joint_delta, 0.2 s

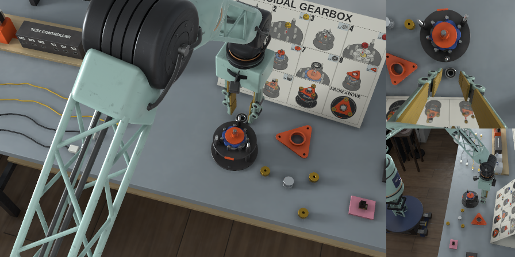R joints 12 52 87 0 41 1, 894 -181 51, 0 0 -100, 22 97 0, 50. Torso joints 165. Camera 158 -328 1204, 48 19 -86, 29 -96 -6

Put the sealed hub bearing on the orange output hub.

R500507501500491500500
